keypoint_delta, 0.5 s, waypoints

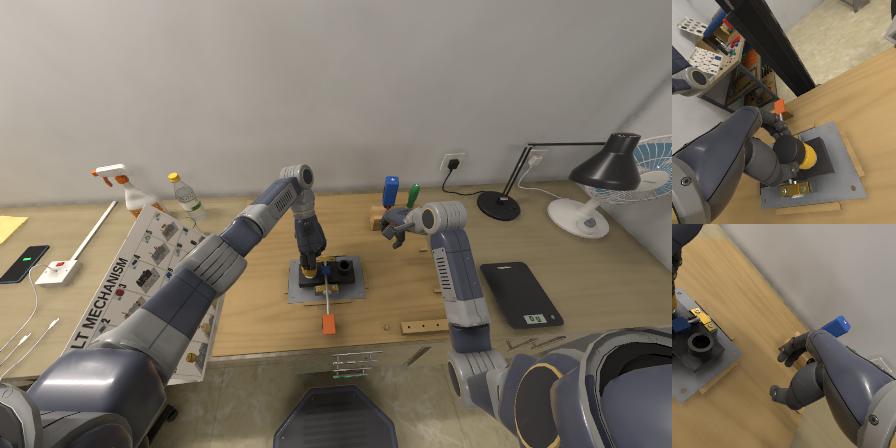R 162 574 426, 0 100 0, -35 0 94, 37, tips 15 21 124, 24 73 125, 6 73 125, -10 41 66, -21 39 60. L -85 612 381, 0 100 0, -28 0 96, 38, tips 16 -20 124, 25 -72 125, 7 -73 125, -10 -44 55, -22 -42 50. Base. Head -4 50. Camera 758, 0 77 64, 100 0 0

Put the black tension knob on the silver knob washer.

R499500500503499495499499504t499501500i500500500m499500500r500500500l500500500 L499500500485500497516500501t500503500i500497500m500497500r500500500l500500500 B500500500 E502500
